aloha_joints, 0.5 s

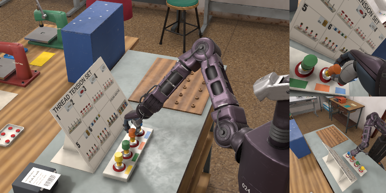R joints 32 132 -73 124 54 -42 103, 207 -559 85, 0 0 -100, 30 -95 0, 21, tips 11 21 104, 20 56 105, 5 55 105, -8 34 48, -18 34 44. Torso joints 605. Base. Camera 860 538 1127, -45 -69 -57, -83 56 -2
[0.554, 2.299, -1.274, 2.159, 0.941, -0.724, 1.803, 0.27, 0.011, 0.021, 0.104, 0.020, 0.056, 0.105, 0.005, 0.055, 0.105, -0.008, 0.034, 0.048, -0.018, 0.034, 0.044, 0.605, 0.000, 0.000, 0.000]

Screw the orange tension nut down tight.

[0.401, 2.173, -1.020, 2.092, 1.212, -1.191, 2.248, 0.30, 0.011, 0.019, 0.104, 0.020, 0.058, 0.105, 0.005, 0.057, 0.105, -0.008, 0.034, 0.048, -0.018, 0.034, 0.044, 0.606, 0.000, 0.000, 0.000]
